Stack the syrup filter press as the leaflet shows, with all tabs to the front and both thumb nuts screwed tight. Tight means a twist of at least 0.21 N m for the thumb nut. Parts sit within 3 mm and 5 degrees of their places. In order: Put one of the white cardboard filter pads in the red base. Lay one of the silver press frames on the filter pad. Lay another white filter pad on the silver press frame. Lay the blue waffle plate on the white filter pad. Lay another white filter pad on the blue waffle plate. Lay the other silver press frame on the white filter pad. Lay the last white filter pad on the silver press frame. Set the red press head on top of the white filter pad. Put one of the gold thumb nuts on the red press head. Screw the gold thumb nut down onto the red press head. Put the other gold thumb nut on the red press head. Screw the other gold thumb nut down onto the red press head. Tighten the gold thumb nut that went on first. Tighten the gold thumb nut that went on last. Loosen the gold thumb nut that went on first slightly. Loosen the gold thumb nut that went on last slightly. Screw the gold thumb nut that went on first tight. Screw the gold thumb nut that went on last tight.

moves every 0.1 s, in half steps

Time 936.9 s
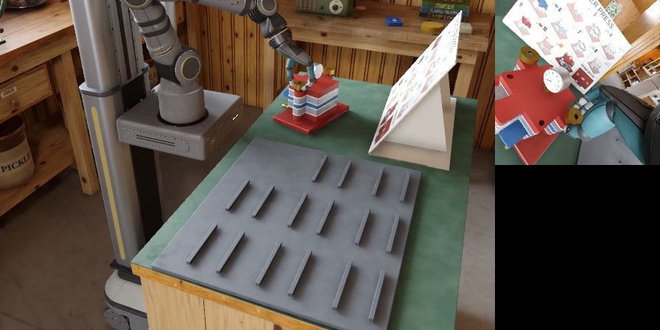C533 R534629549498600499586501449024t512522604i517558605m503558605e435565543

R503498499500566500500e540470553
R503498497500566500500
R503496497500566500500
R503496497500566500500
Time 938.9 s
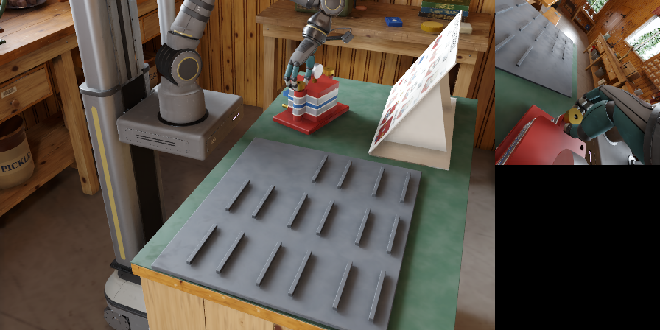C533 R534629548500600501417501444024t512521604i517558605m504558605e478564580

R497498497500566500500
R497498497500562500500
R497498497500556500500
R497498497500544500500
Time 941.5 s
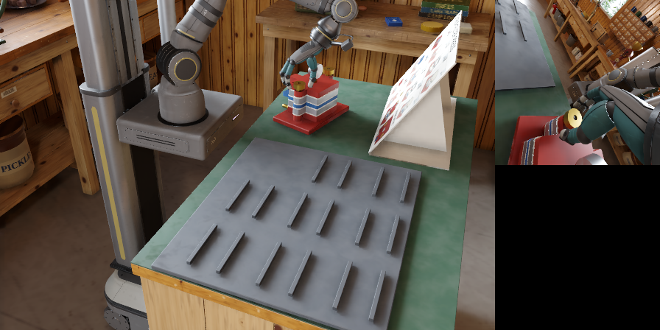C533 R534629547500600501401500488044t513511605i518567605m503568605e487569580

R499500497501476498500
R499500497500456500500
R500500500500440500500
R500500500500424500500
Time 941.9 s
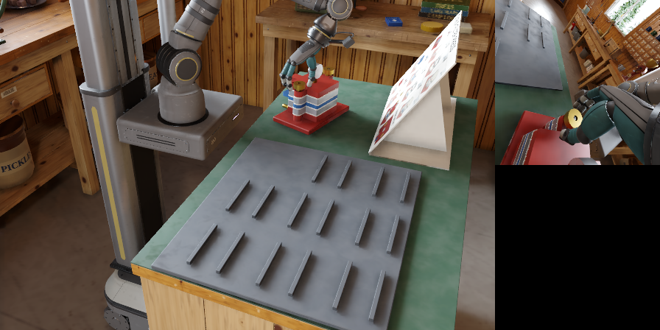C533 R534629547500600502408501462044t513511605i518567605m503568605e484567580

R500500500500412500500
R501500498500404500500
R501498498500402500500
R501498498500402500500
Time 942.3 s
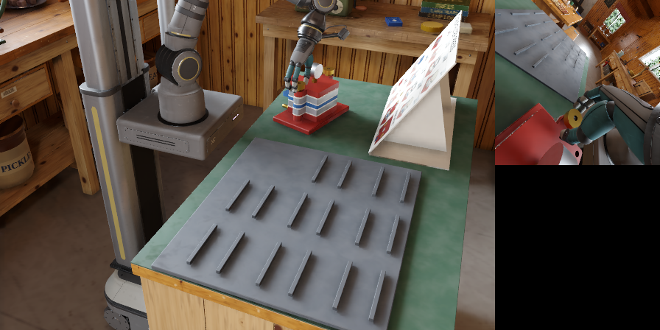C533 R534629547499600502442501418044t513511605i518567605m503568605e473562577

R500498500498404499500
R500500500498404499500
R502500501500404500500
R502500501500402500500
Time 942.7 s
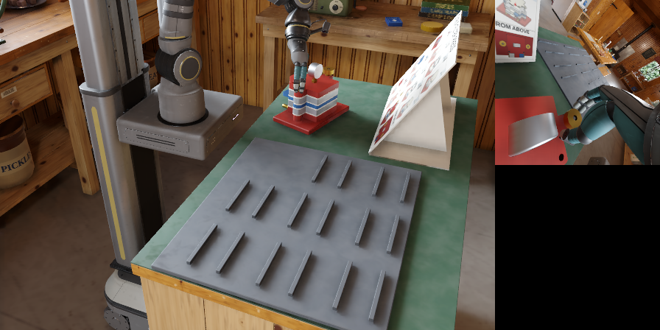C533 R534629547499600501489501401044t513511605i518567605m503568605e460558568

R502498501500402500500
R500498500501404498500e418510418
R498498499501404498500
R498500499502404501500
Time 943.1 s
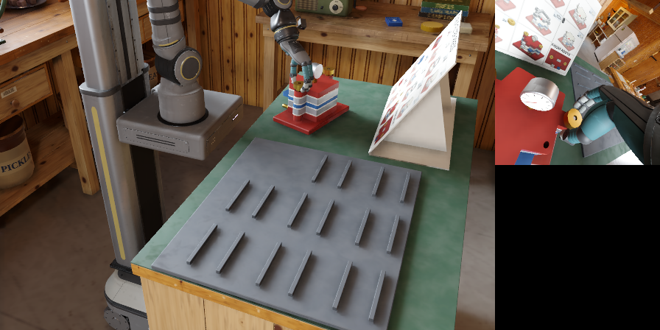C533 R535629548499600500552501415044t513511605i518567605m503568605e446559555

R498500499500404500500
R501500498500404500500e438544416
R500500500500404500500
R500500500500410500500
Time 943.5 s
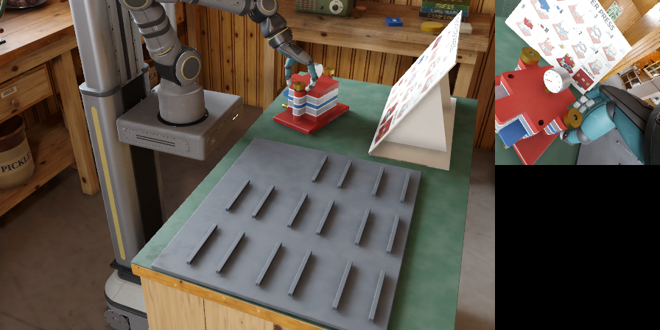C533 R534629549498600499590501457044t513511605i518567605m503568605e435566542

R501500498500420500500e474558414
R501498498500438500500
R501500498502454501500
R501500498500472500500
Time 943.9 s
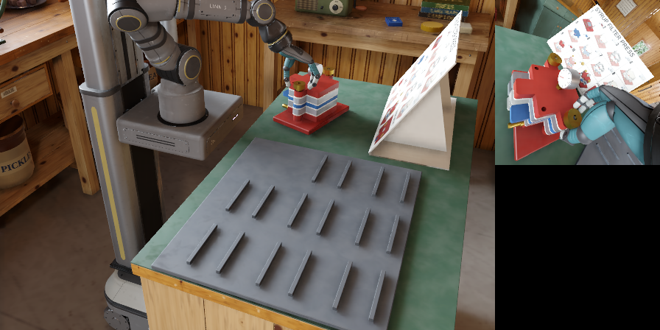C533 R534629549499600499599501489044t513511605i518567605m503568605e432574529

hold
hold
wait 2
Rt500506500i500494500m500495500
Rt500512500i500489500m500489500
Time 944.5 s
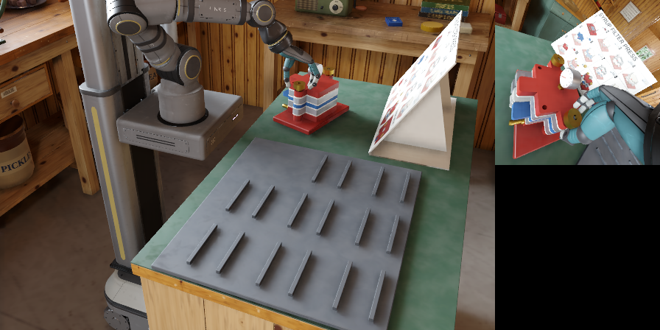C533 R534629549499600499600501495042t513512605i518567605m503567605e432576527

Rt500512500i500488500m500488500
hold
Rt500504499i500497499m500501500
Rt501511497i500493498m500500499
Rt501518494i499489496m500497498
hold
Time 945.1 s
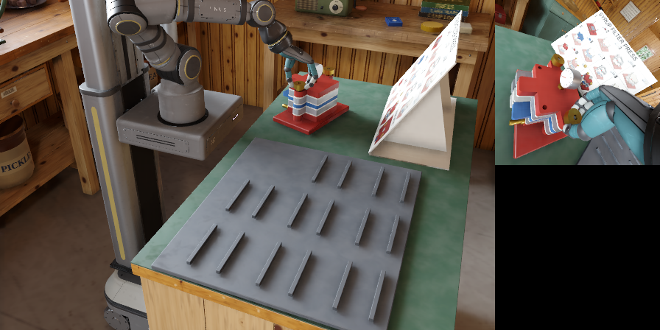C533 R534629549499600499600501495025t513521604i518558605m503558605e432576527

R501500498500512500500t500515496i499489497m500495499
R503498499500532500500t500514496
R503500499500550500500t501516496i500488497e507454558
R501500498500562500500t501518495i500487497m501495499
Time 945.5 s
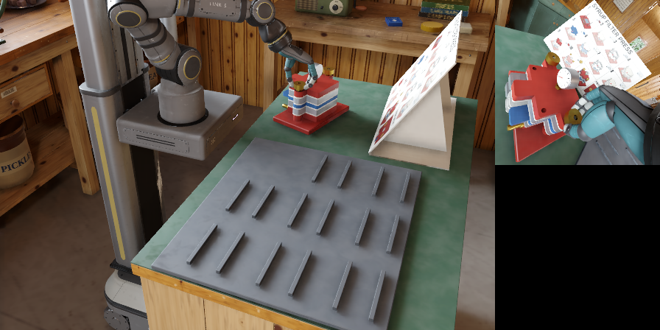C533 R534629549499600499598501480024t512521604i518557605m503558605e432572533

R501500498500564500500t502519494m501494498
R501500498500564500500
R503500499500564500500e532464558
R503500499500564500500
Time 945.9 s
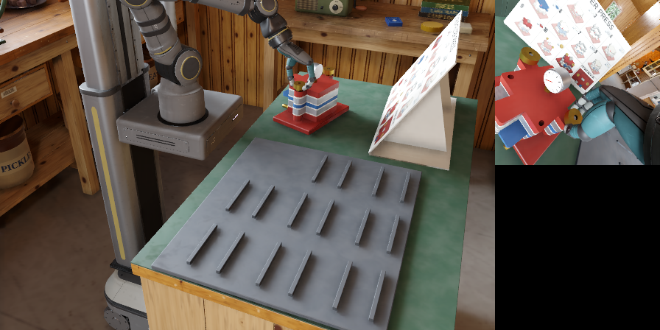C533 R534629549499600499584501445023t512521604i519557605m504558605e436564544

R501500498500566500500
R502500496500564500500
R502500496500564500500
R502500496500564500500
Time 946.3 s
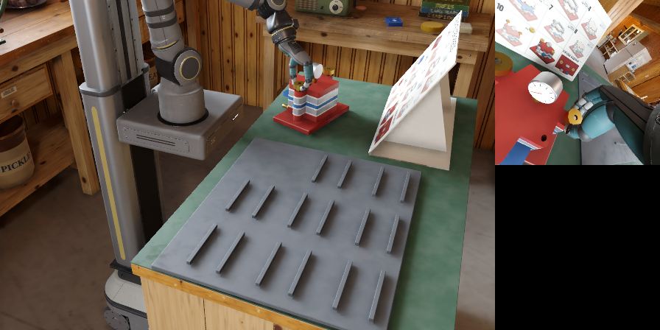C533 R535629548499600500557501418023t512521604i519557605m504558605e443560553

R501500498500564500500t504519494
R501500498500564500500
R501500498500564500500t504520494i498487496
R502500496500564500500
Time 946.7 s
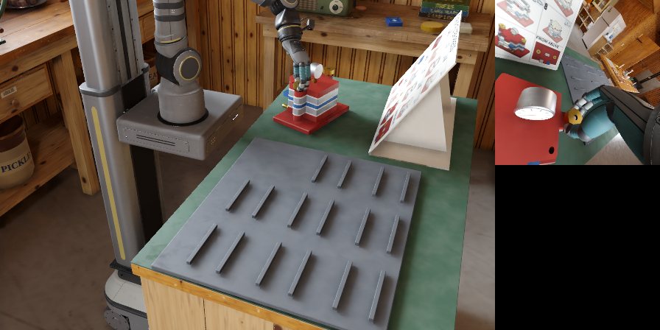C533 R535629548499600500522501402023t513521604i519557605m504558605e452558562

R502500496502564501500
R499500497502564501500
R499500497500564500500
R499500497500564500500
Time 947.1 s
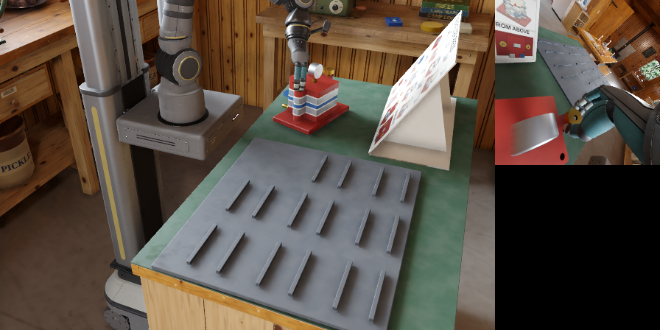C533 R535629548499600501484501401023t513521604i518557605m504557605e461558569

R501498498500552500500
R501498498500532500500
hold
hold
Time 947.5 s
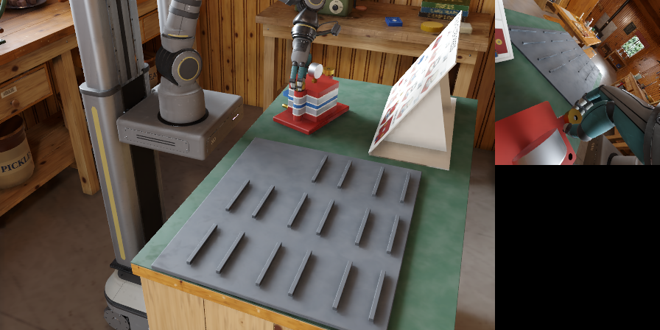C533 R535629548500600501462501408023t513521604i518557605m504557605e467559573

hold
hold
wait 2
R499500497500520500500
R499500497500540500500
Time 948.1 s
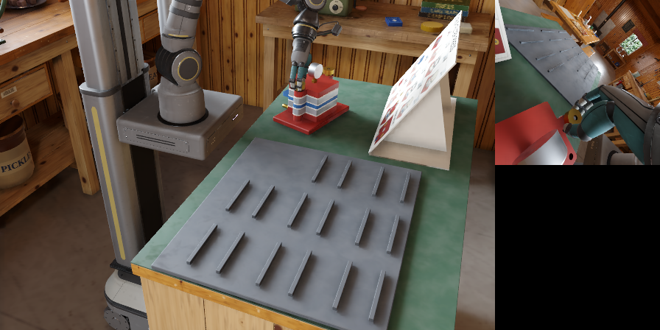C533 R534629547500600501456501410023t513521604i518557605m504557605e467559573

R501500498502554501500e545518531
R501500498502554501500
R501500498500538500500
R501500498500520500500
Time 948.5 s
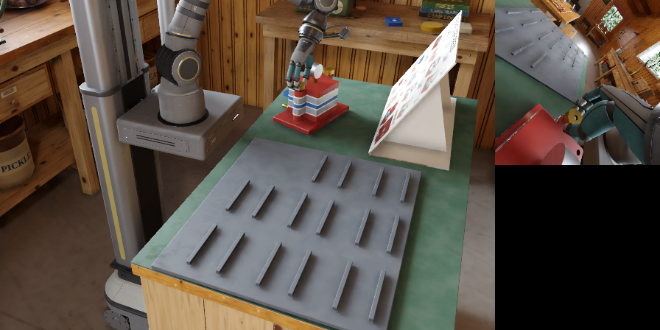C533 R534629547500600502434501425023t513521604i518557605m504557605e474562578

hold
hold
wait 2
R501500498500520500500
R501500498500540500500
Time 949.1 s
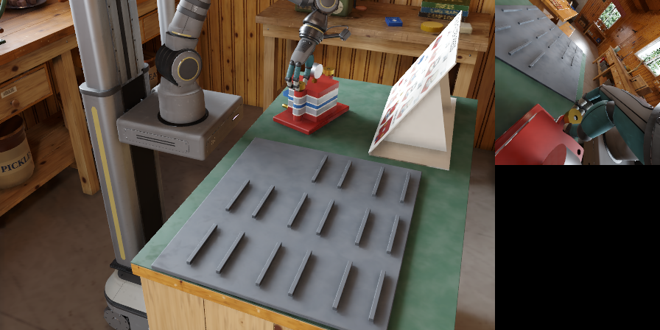C533 R534629547500600501431501428023t513521604i518557605m504557605e475563578

R499500497500554500500
R499500497500554500500
R499500497500540500500
hold
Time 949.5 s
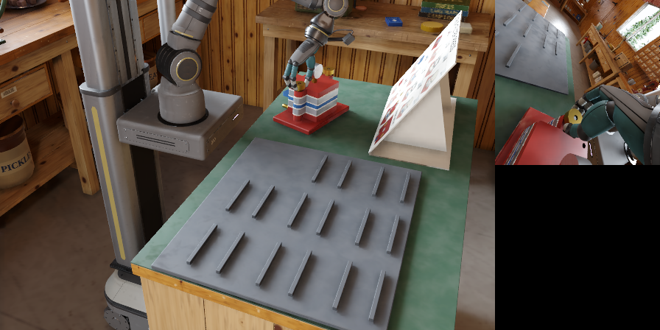C533 R534629547500600501412501452023t513521604i518557605m504557605e481566580

hold
hold
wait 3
R499500497500520500500
R498500499500538500500
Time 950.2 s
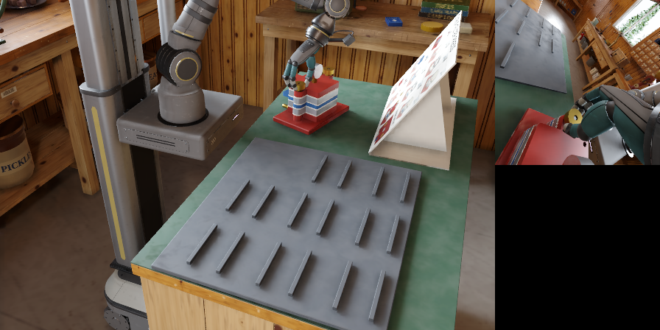C533 R534629547500600501410501457023t513521604i518557605m504557605e482566580

R498500499500554500500
R498500499500554500500
R498500499500540500500
hold
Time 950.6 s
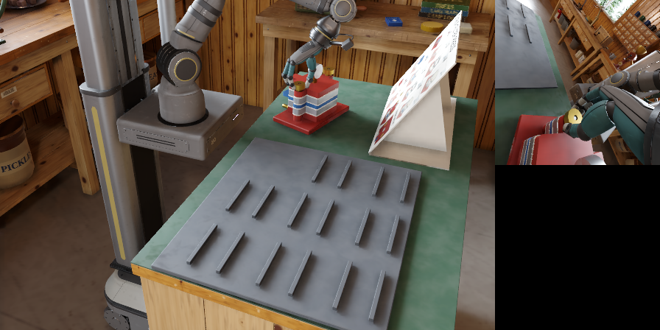C533 R534629547501600501401501485023t514521604i518557605m504557605e487569579

Rt501520494
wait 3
Rt500510498i500493498m500497499
Rt501500500i500499500m500499500
Rt500499500i500501500m500501500
Rt500499500i500502500m500502500
Rt500499500i500503500m500503500
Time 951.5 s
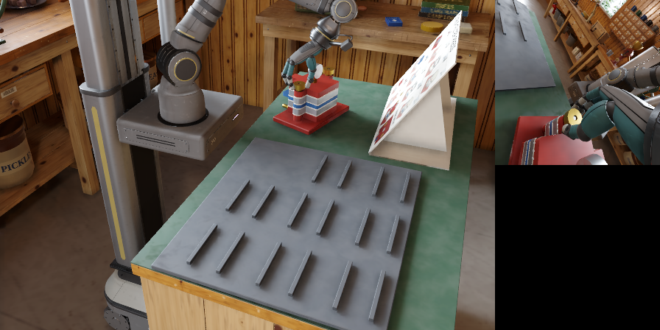C533 R534629547501600501401501488027t514519605i518559605m504559605e487569579

Rt500498500i500503500m500503500
Rt499492500i500508500m500509500
Rt499491500i500508500
Rt499494500i500506500m500506500
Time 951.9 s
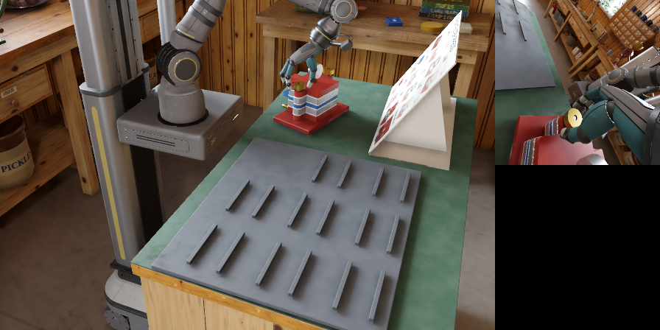C533 R533629547501600501401501488040t513513605i518565606m503566605e487569579

hold
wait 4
R499498497502488501500
R501498498502476501500
R501500498500456500500
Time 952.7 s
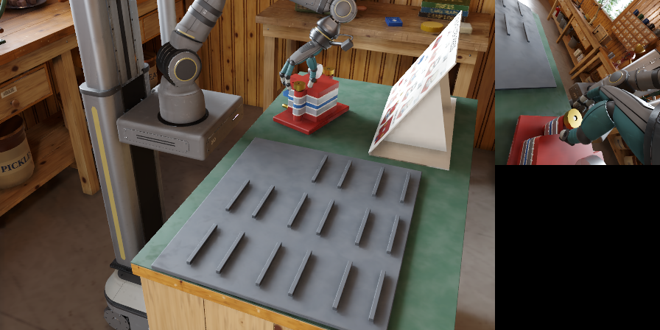C533 R533629547500600501402501482044t513510605i518568606m503568605e486568579

R501500498501440498500t500501500
R501500498501422498500
R501500498500412500500
R500500500500406500500
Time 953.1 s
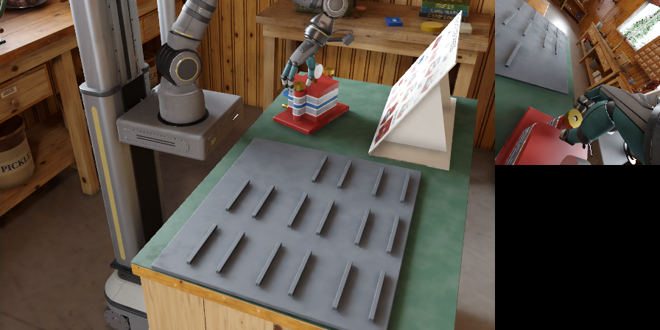C533 R534629547500600502417501444044t513511605i518568606m503568605e479564579

R500498500500404500500
R500498500500402500500
R502498501498402499500
R502500501498402499500
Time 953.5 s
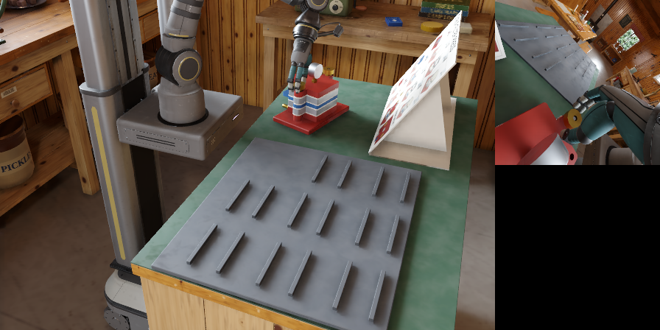C533 R534629547499600502461501408044t513511605i518568606m503568605e467559573

R502500501500404500500
R500500500500404500500
R500500500500404500500
R498500499501402498500e418510418
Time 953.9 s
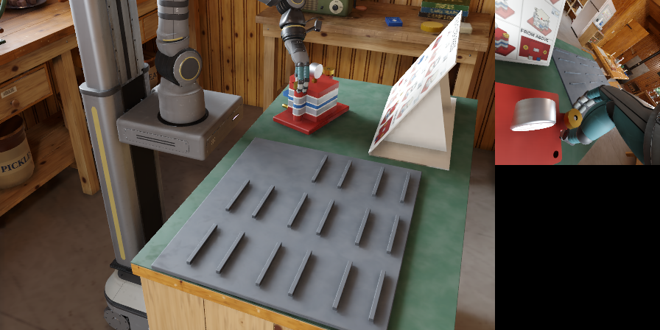C533 R535629548498600501518501402044t513511605i518568606m503568605e453558563

R498500499500402500500
R498500499502404501500
R500500500500404500500e432534420
R501498498501404498500
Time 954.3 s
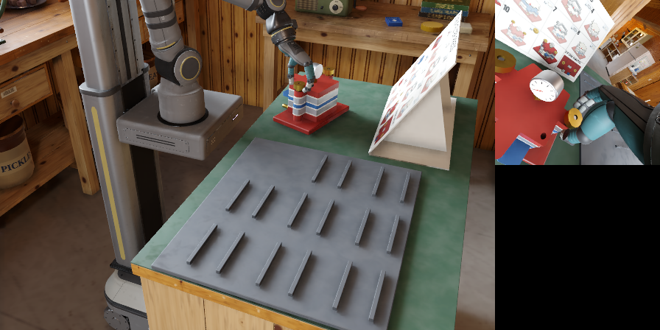C533 R534629548498600500569501428044t513511605i518568606m503568605e440561549

R501500498501404498500
R499500497500410500500e461556411
R498500499500420500500
R500500500500438500500
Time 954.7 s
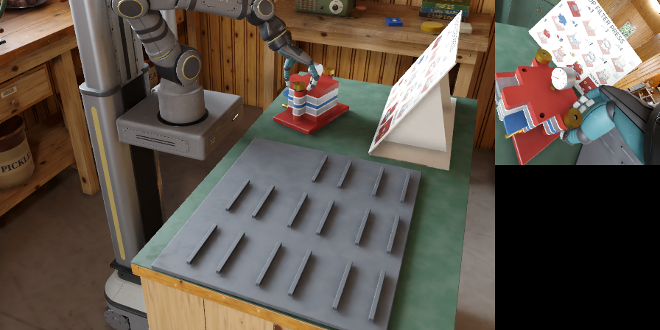C533 R534629549499600499597501474044t513511605i518568606m503568605e432570534

R501500498500454500500
R501500498500474500500
R501500498
hold
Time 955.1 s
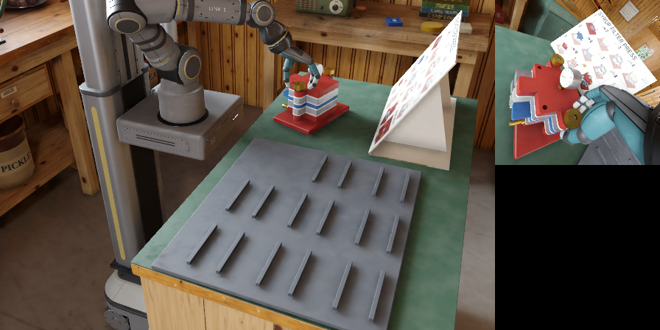C533 R534629549499600499600500494044t513511605i518568606m503568605e431575528

hold
Rt500503500i500497500m500498501
Rt500508500i500491500m500492500
Rt500512500i500488500m500488500
Rt500512500i500488500m500488500
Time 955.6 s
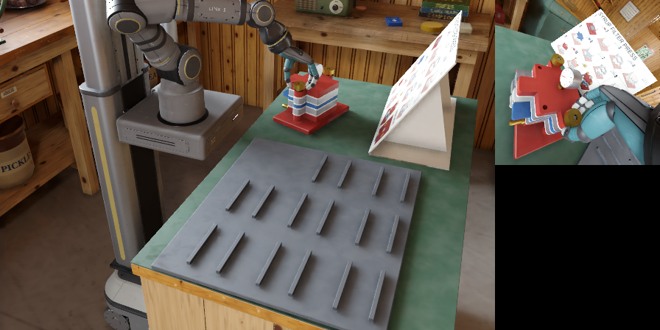C533 R534629549499600499600501494031t513517605i518561606m504561605e431575528

Rt500504500i500496500m500495500
Rt500503499i499495499m500499499
Rt501514496i499489497m500496498
Rt502524492i499483494m500493497
Rt502526490i499481493m500491497
R501500498500514500500t502526490i499480493m501489496
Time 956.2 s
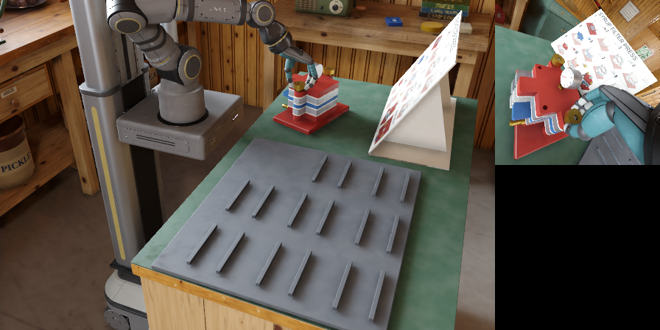C533 R534629549499600499600501494023t513522604i518557606m503558605e432575528

R502500496500530500500e503474532
R502500496500542500500
R502500496500544500500
R502500496500532500500
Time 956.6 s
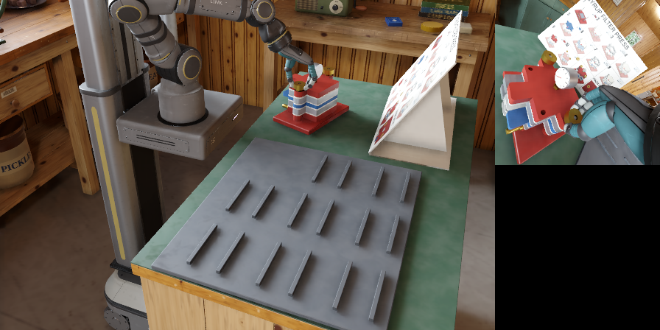C533 R534629549499600499597501475023t513522604i519557606m504557605e432570534

hold
hold
hold
hold
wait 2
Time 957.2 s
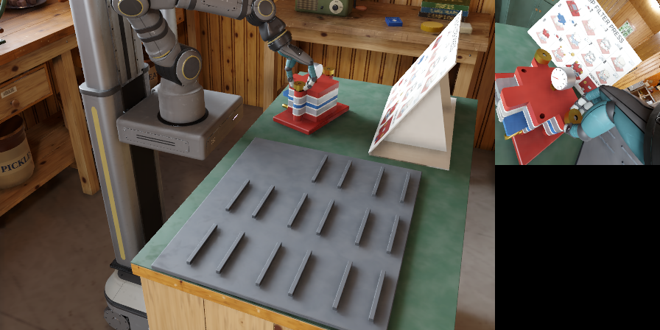C533 R534629549499600499595500468023t513522604i519556605m504557605e433568537

R500498496500522500500
R502498496500540500500
R501498498500538500500
R501498498500522500500
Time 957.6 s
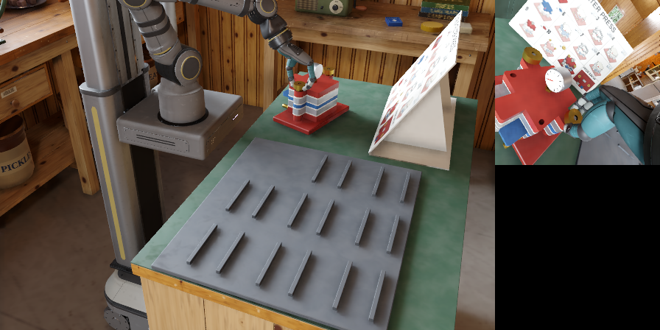C533 R535629549499600499587500452022t513522604i519556605m504557605e434565542

hold
Rt504526490
hold
hold
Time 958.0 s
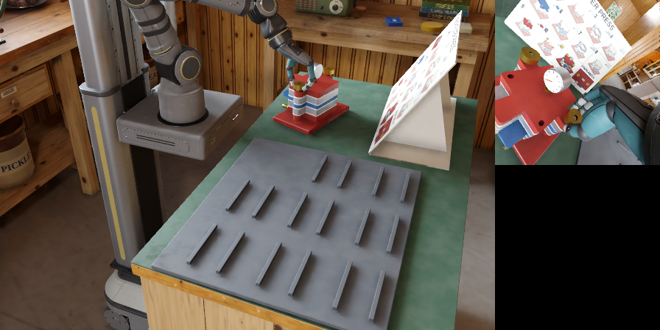C533 R535629549499600499587501450022t514522604i519556606m504557605e435565543

R502498496500522500500e512492512
R502498496500540500500
R501498498500538500500
hold
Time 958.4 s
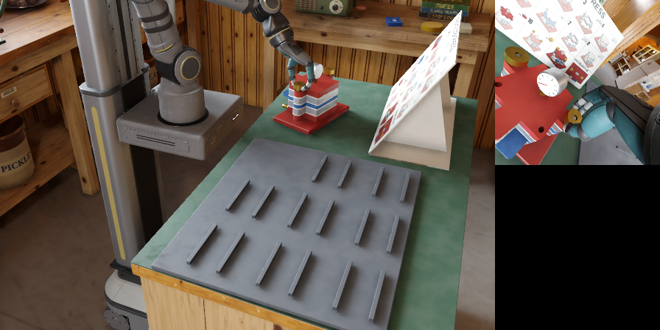C533 R535629548499600499576501435022t514521604i519556605m504557605e438563547

hold
hold
hold
R501498498500522500500
R501498498500540500500
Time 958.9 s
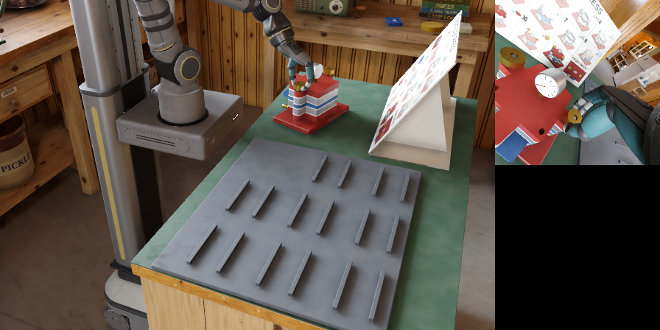C533 R535629548499600500572501430022t514521604i519556605m504557605e438562548

R501498498500538500500
hold
hold
R501498498500502500500
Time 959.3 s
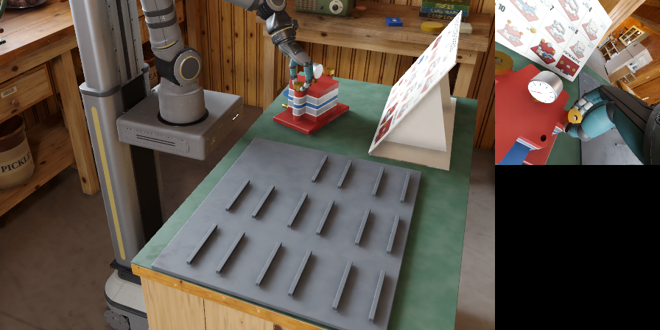C533 R535629548499600500562501421022t514521604i519556605m504557605e442560552

Rt501527490m500491497
hold
R501498498500504500500
R499498497500522500500
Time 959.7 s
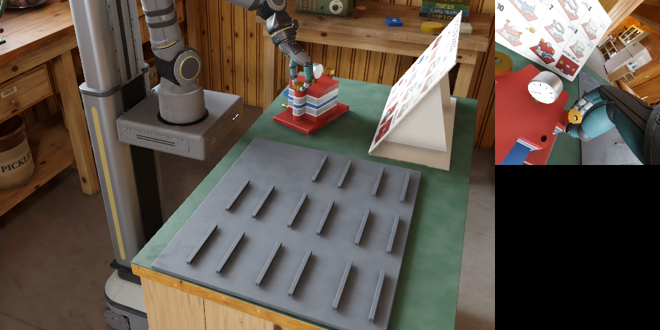C533 R535629548499600500561501420022t513521604i519556605m504557605e442560552

R499498497502538501500
R499498497500536500500
hold
hold
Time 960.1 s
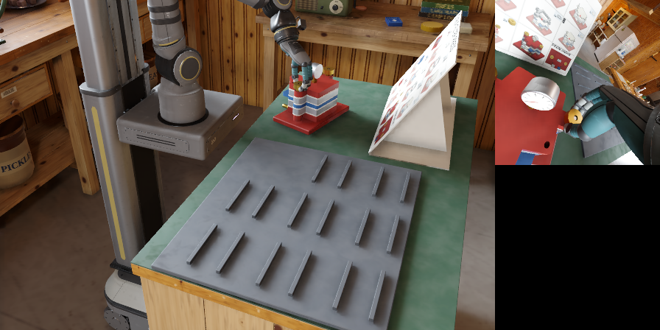C533 R535629548499600500546500411022t513521604i519556605m504557605e446559556

hold
hold
R499498497502522501500
R499500497502540501500
R499500497500538500500
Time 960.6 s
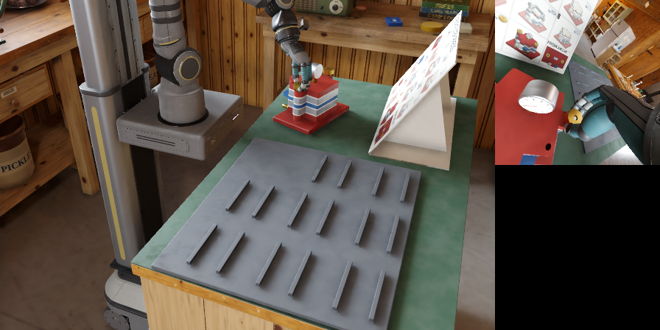C533 R535629548499600501537501407022t513521604i519556605m504557605e448558559

hold
hold
hold
hold
hold
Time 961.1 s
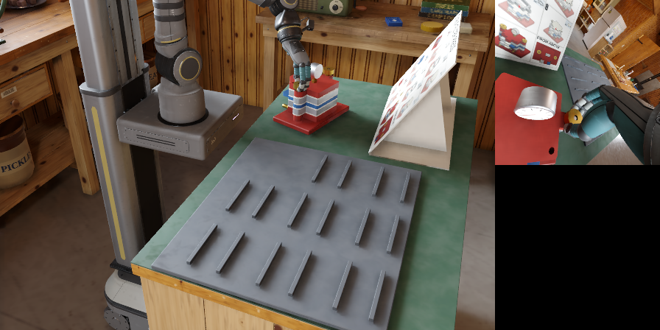C533 R535629548499600500528500404022t513521604i519556605m504557605e450558561

R499498497502522501500
R499498497502540501500
R499500497499538502500
hold
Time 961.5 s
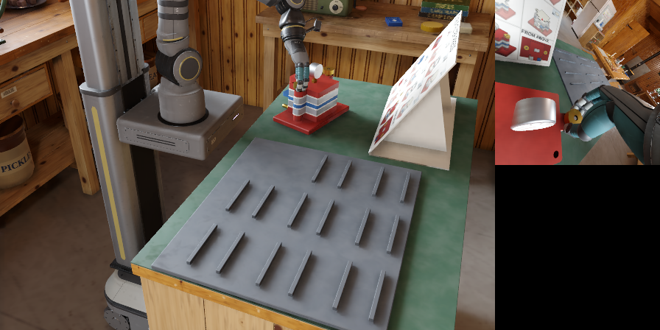C533 R535629548499600501512501401022t513521604i519556605m504557605e454558564

R498498499500506500500
hold
hold
R497498497500522500500
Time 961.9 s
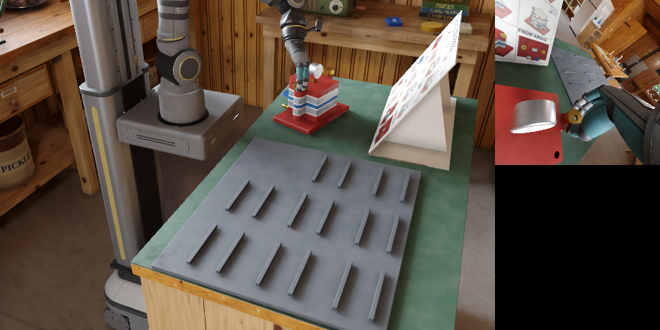C533 R535629548499600501509501400022t513521604i519556605m504557605e455558565

R497498497500540500500
R498498499500538500500
hold
hold
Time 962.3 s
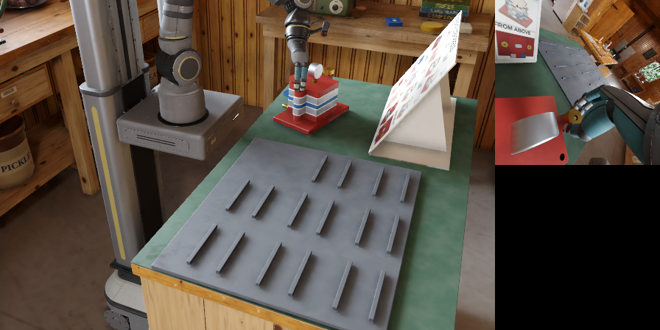C533 R535629548499600501490501401022t513521604i519556605m504557605e459558568

hold
R498498499502522501500
R499498497502540501500t503526490m500490496
R498498499500538500500
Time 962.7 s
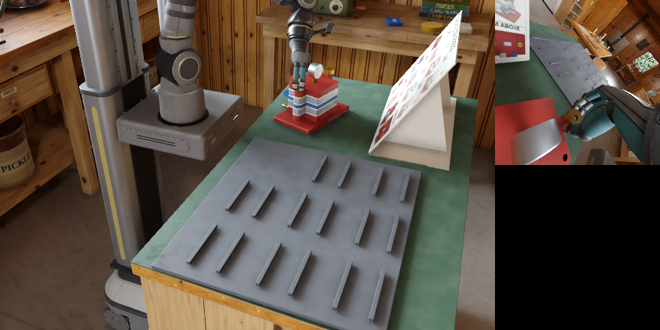C533 R535629548499600501476501403022t513521604i519556605m504557605e462558570

R498498499
R498498499500506500500
hold
hold
